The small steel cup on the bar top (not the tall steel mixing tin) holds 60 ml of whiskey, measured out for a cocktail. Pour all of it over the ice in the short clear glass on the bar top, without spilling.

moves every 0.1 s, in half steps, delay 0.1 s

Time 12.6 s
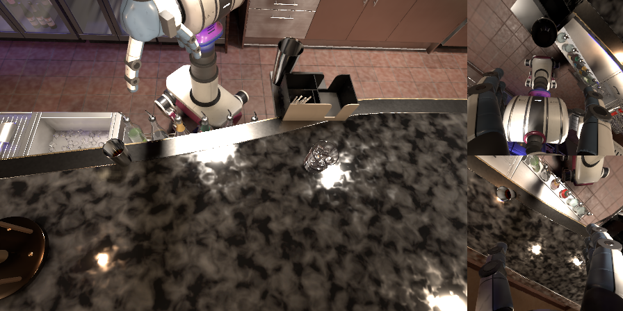C566 R469595339500600500567500574126t500425645i523574647m500574647r477574647e455569410 L538595428500600500432499427126t500576645i523426647m500426647r477426647e554576496

hold
R498502500
R494502499502504498500
R488506496504508497500
R483512494507510495500t500501500i500499500m500499500r500499500
R477516493509514493500
R471520490513520492500
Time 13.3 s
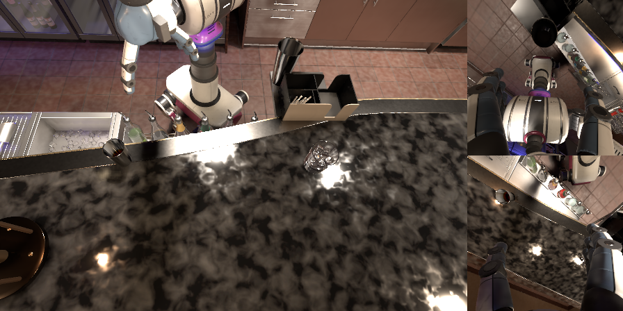C566 R467596338502600503571496571126t500425645i523573647m500573647r477573647e453569409 L538595428499600500432499427126t500576645i523426647m500426647r477426647e554576496

R463526489515524490500
R457530486518526488500
R451532487518528486500t500502501i500499500m500499500r500499500
R451534487518530486500t500506502i500497501m500497501r500497501
R449534489520530487500t500503501i500499500m500499500r500499500
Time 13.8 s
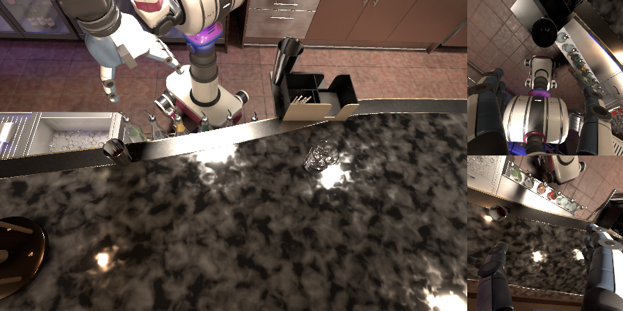C566 R457603336515598516583479551126t500426645i523572647m500572647r477572647e444572402 L538595428499600500432499427126t500576645i523426647m500426647r477426647e554576496

R449534489520530489500t500508502i500496501m500496501r500496501
R451536489518530488500t500501500i500499500m500499500r500499500
R455534492518530486500t500507502i500496501m500496501r500496501
R454534494520530487500t500498499i500501500m500501500r500501500
R454538494520528487500t500505501i500497501m500497501r500497501e464518481
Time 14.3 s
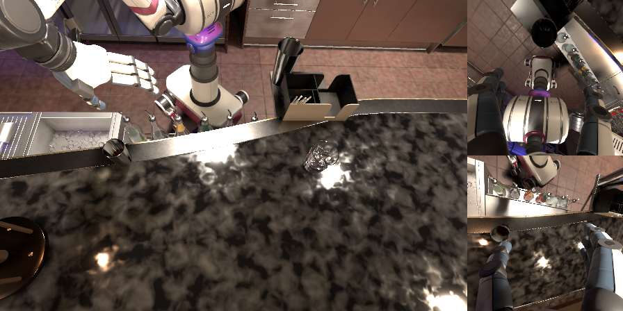C566 R444612333533591526590462521119t500432647i523569648m500569648r477569648e433576396 L538595428499600500432499427126t500576645i523426647m500426647r477426647e554576496

R454538494518528488500t500497498i500501499m500501499r500501499
R456536496518530488500t500505501i500497501m500497501r500497501
R458534498520530487500t500498499i500502499m500502499r500502499
R458534498520530487500t500506501i500497501m500497501r500497501
R456536496518530488500t500498499i500502499m500502499r500502499
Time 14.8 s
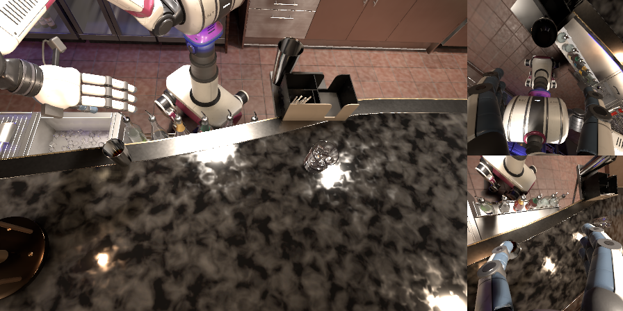C566 R432621332551580530586450488115t500435647i523567648m500567648r477567648e422581392 L538595428499600500432499427126t500576645i523426647m500426647r477426647e554576496

R458534498518530488500t500505500i500498500m500498500r500498500e469518492
R462534501518528486500t500498498i500502499m500502499r500502499e479518489
R464534501520528487500t500505500i500497500m500497500r500497500e481518489
R466536501520530487500t500497499i500501500m500501500r500501500e481516491
R465536503520530489500t500504500i500498500m500498500r500498500e483514494
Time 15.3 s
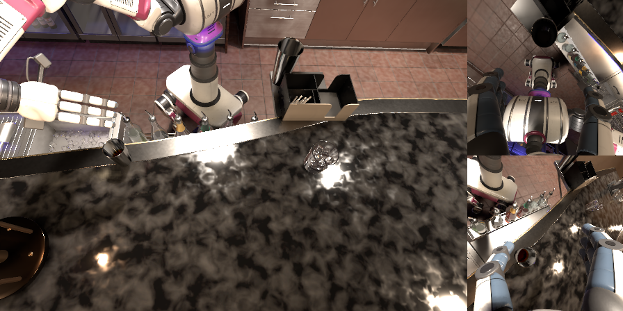C566 R422631332569568526571445457112t500437646i523567647m500567647r477567647e413586389 L538595428499600500432499427126t500576645i523426647m500426647r477426647e554576496

R465536505518530488500t500497499i500501499m500501499r500501499e483514494
R465536505518530486500t500503500i500498500m500498500r500498500e483516494
R467536504518530486500t500497499i500501499m500501499r500501499e481518493
R469536502520528489500t500496499e483516494
R473534502520528489500t500498500e485514494
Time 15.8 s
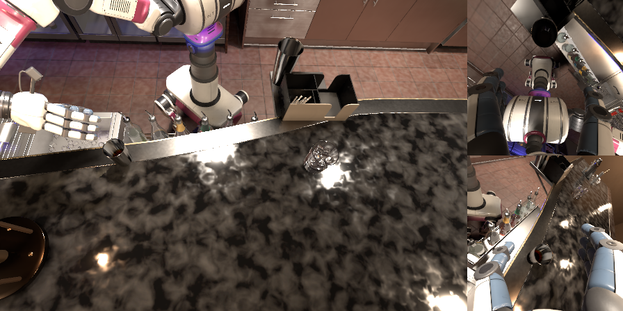C566 R413640332583554515548447430110t500438646i523566647m500566647r477566647e408590387 L538595428499600500432499427126t500576645i523426647m500426647r477426647e554576496

R477532503518530486500t500504501i500497501m500497501r500497501e487514494
R479532503518530486500t500501500i500499500m500499500r500499500e488512496
R481534506520530487500t500507501i500496501m500496501r500496501e493512493
R483534506520530489500t500500499i500499500m500499500r500499500e499510490
R483532504520530489500t500508501i500496501m500496501r500496501e508514483
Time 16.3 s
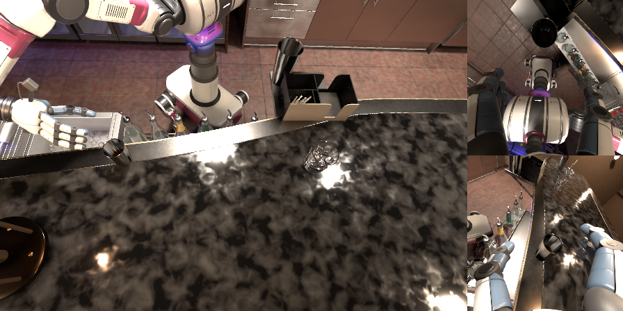C566 R406649333591542500519457412109t500438646i523565647m500565647r477565647e405594386 L538595428500600500432499427126t500576645i523426647m500426647r477426647e554576496

R486530502518528486500t500498500i500499500m500499500r500499500e506516483
R488530502518528486500t500507501i500495501m500495501r500495501e499512490
R490530503520530487500t500497499i500501499m500501499r500501499
R491530505520530489500t500506500i500497500m500497500r500497500
R496530503518530488500t500497499i500502499m500502499r500502499
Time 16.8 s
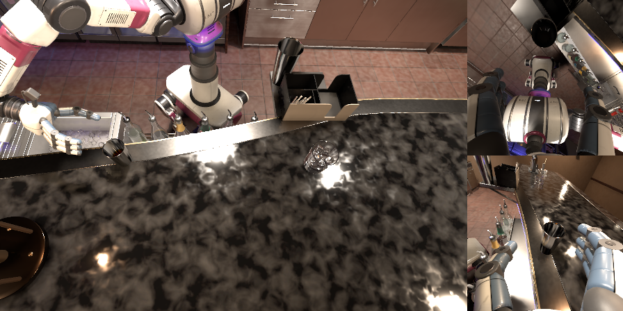C566 R403657333593532481489474404100t500443647i523561648m500561648r477561648e405597383 L538595428500600500432499427126t500576645i523426647m500426647r477426647e554576496

R498528502518530486500t500505500i500497500m500497500r500497500
R500526502518526488500t500494498i500500499m500500499r500500499
R502524502515524490500i500501499m500501499r500501499e511504491
R502520502513520492500i500501500m500501500r500501500e516506488
R504516501511516493500
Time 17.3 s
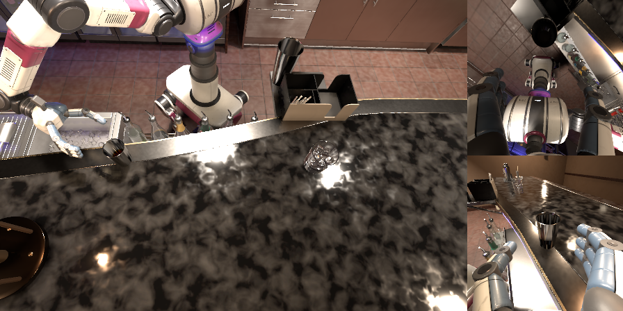C566 R402664334589526462463492408102t500440645i523560647m500560647r477560647e405597383 L538595428500600500432499427126t500576645i523426647m500426647r477426647e554576496

R502512500507512495500t500499500
R500508500504506497500
R500504500502504498500
hold
hold
